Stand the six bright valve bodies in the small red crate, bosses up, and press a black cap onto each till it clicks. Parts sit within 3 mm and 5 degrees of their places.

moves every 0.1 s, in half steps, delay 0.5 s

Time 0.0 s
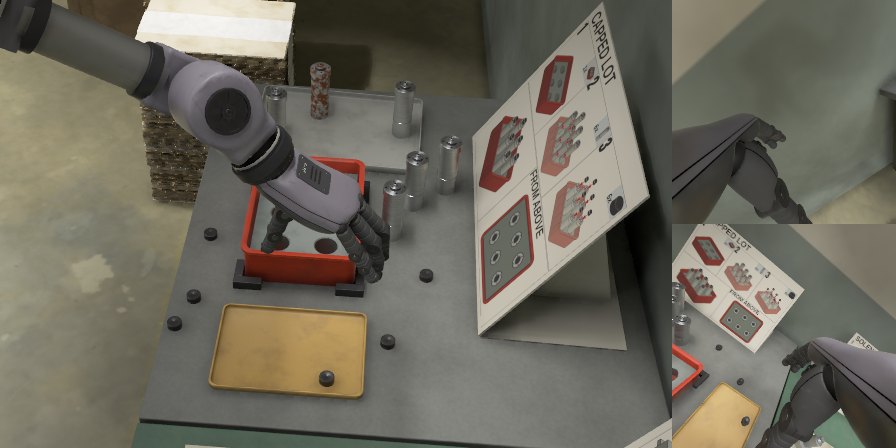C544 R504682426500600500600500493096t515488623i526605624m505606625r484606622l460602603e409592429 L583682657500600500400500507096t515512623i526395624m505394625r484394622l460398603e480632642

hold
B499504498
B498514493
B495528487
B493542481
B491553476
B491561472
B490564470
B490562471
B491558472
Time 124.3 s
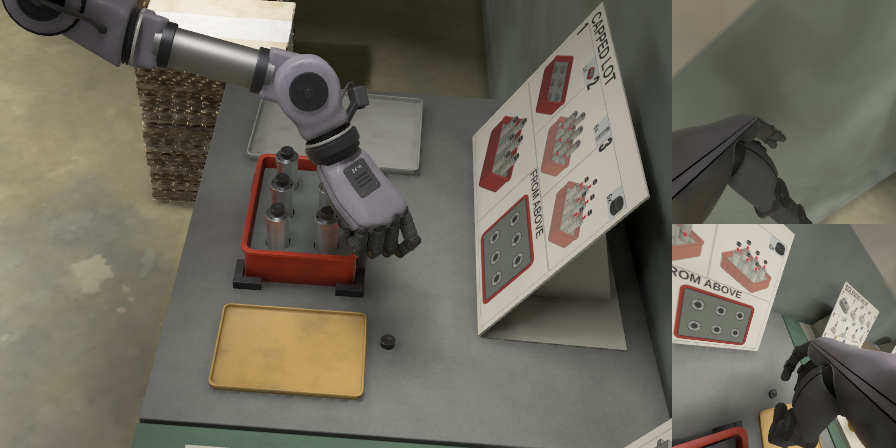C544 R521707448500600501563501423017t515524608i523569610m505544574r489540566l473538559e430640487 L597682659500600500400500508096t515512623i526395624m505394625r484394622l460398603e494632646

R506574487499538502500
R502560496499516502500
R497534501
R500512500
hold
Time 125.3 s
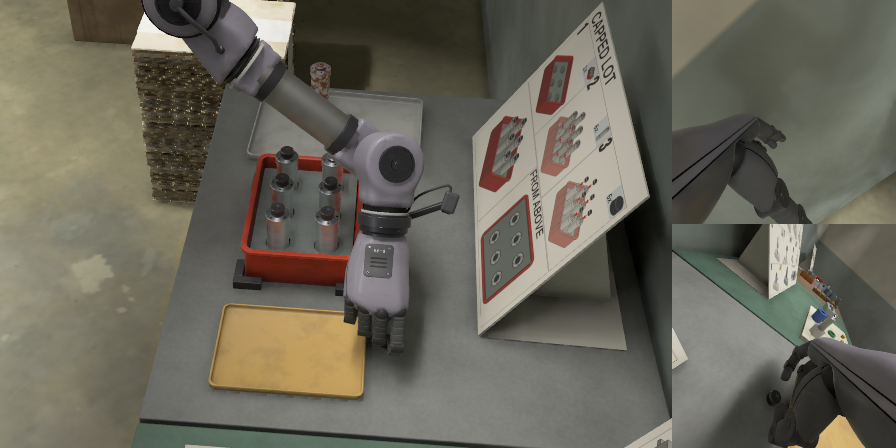C544 R525730436500600500493500400017t515524608i523569610m505544574r489540566l473538559e463641491 L597682659500600500400500508096t515512623i526395624m505394625r484394622l460398603e494632646

R500514500
hold
hold
hold
Rt500501500i500498500
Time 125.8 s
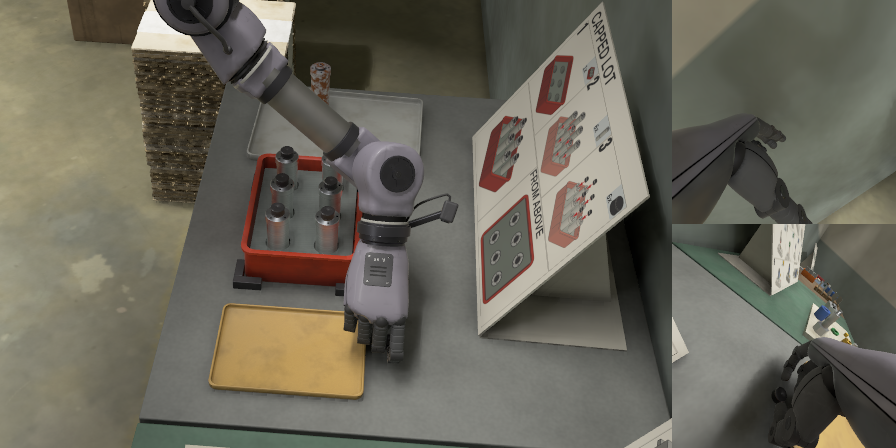C544 R525735436499600500493500400017t515524608i523569610m505544574r489540566l473538559e468640492 L597682659500600500400500508096t515512623i526395624m505394625r484394622l460398603e494632646

Rt500505500i499495500
hold
Ri499495500
Ri499495500
Rt500501500i499495500
R500502500t500499500i500498500
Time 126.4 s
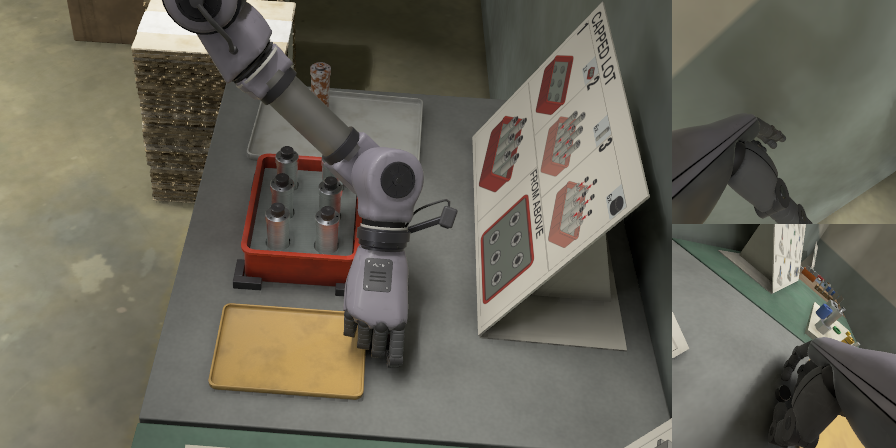C544 R525736436500600500493500400017t515524608i523568610m505544574r489540566l473538559e468640492 L597682659500600500400500508096t515512623i526395624m505394625r484394622l460398603e494632646

Rt500500499i500499499
Rt501503498i500497498m500500498r500500498l500500498
R499502502t501505498i500496497m500500497r500500497
Rm500500497l500500497
Rt501506499i500494498m500500497r500500497
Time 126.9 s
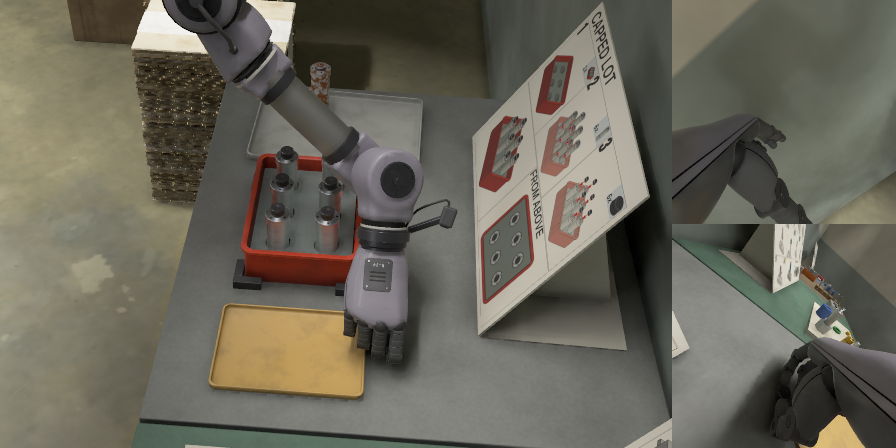C544 R525736436499600500493500400008t515529608i522561610m505544574r489540566l473538559e468640492 L597682659500600500400500508096t515512623i526395624m505394625r484394622l460398603e494632646

R500502500m500500497r500500497l500500498
Rm500500497l500500498
Rt501506499m500500497r500500497l500500498
Rm500500497l500500498
hold
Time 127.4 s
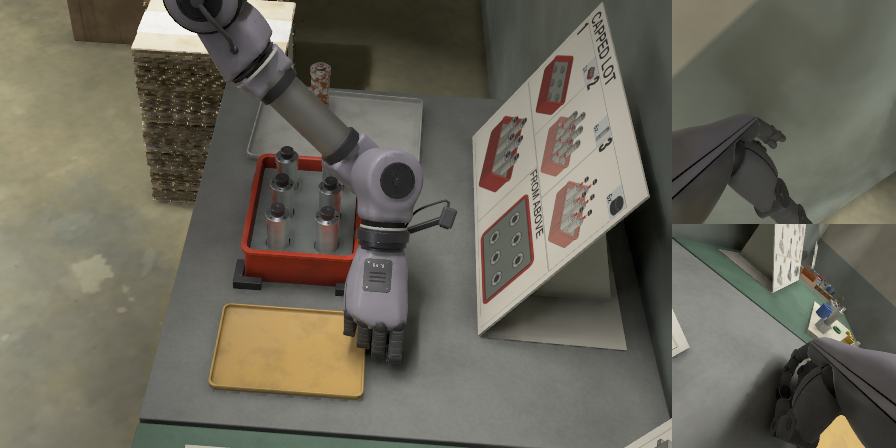C544 R525736436499600500493500400007t516530607i522560608m505544571r489540563l473538557e469640492 L597682659500600500400500508096t515512623i526395624m505394625r484394622l460398603e494632646

Rm500500497r500501498l500501498
hold
R498500499
Rm500501498r500501499l500501499
R498502499
